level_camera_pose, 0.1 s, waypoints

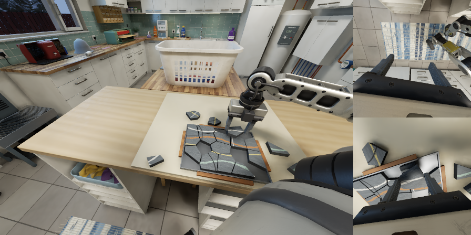R 246 345 338, 0 100 0, 96 1 -26, 63. L -420 297 -35, 0 100 1, 93 0 -36, 92. Base. Head -29 40. Camera 412, 0 64 77, 100 0 0
R561586334500600500596501474063 L395574241500600501593500464092 B500500500 E500500

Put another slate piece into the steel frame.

R574587335500600500584500446053 L395574241501600500593500464092 E503500
